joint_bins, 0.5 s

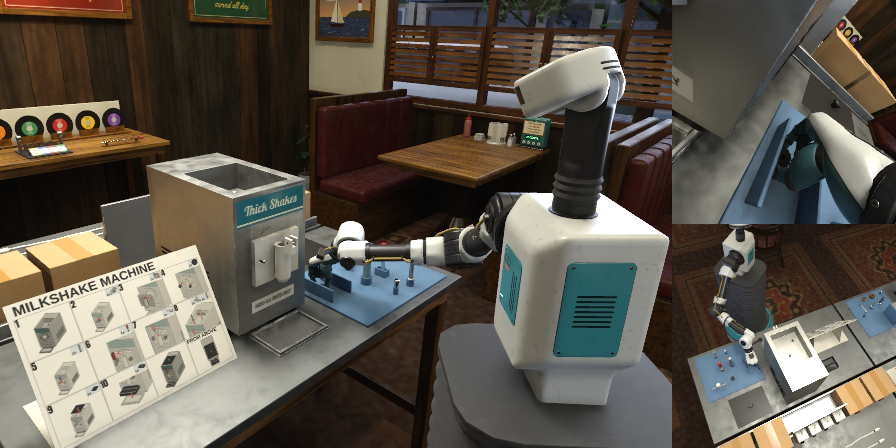R joints 1 55 81 32 -54 42, 424 -633 22, 0 0 -100, 76 -65 0, 14, tips 17 25 124, 15 65 125, 6 43 66, -10 40 59, -21 40 53. Torso joints 336. Base. Camera 346 708 759, 2 -93 -36, -100 -4 3

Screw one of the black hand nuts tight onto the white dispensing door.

101 167 159 143 121 165 0 127 128 128 128 128 128 128 129 127 127 129 128 128 128 128 128 128 128 128
